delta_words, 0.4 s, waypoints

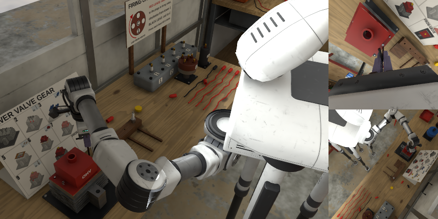R -220 745 697, 0 100 0, -32 0 95, 4. Base. Camera 957, 3 64 76, 100 -5 0

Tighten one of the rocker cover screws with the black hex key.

R down 18 tipaway 0 close 4 B500500500
